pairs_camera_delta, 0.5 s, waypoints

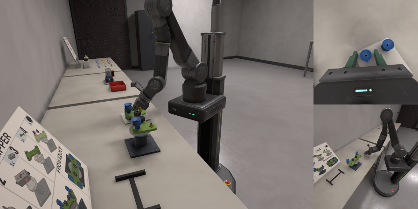R -145 55 1087, -65 69 32, 7 -36 93, 50. Base. Camera 1323, -5 -94 -35

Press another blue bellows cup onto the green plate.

position x=+1 y=+3 z=+2 rotation rx=+0.0 ry=+0.0 rz=+0.0 grip=-50 | base forward=+0 left=+0 turn_left=+0.0
